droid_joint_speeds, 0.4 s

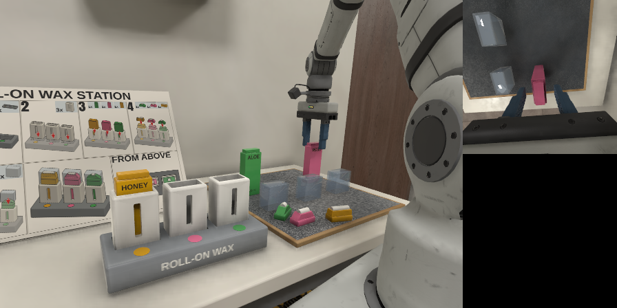R joints 41 36 89 0 55 -125, 502 -390 127, 0 0 -100, 99 -11 0, 50. Torso joints 480. Camera 27 303 261, 76 -61 -21, -62 -78 3

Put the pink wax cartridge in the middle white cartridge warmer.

[0.00, 0.03, 0.01, 0.00, -0.04, 0.00, 0.54, 0.000]
